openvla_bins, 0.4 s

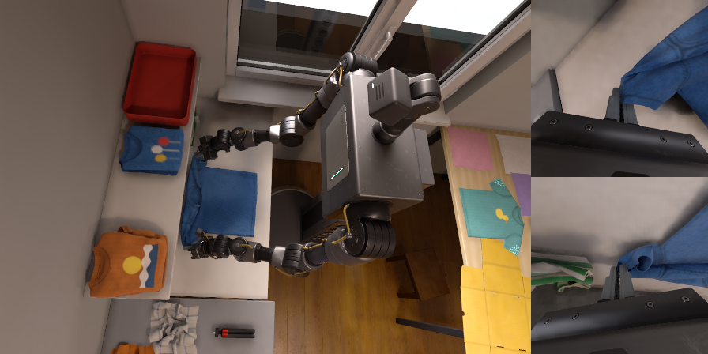R -334 -109 1488, -71 27 65, 27 96 -11, 4. L -343 308 1327, -82 14 55, 48 -33 81, 3. Base. Camera 1434, 14 -33 -93

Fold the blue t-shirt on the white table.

126 129 131 127 130 127 14 126 129 130 131 129 126 2 128 128 128
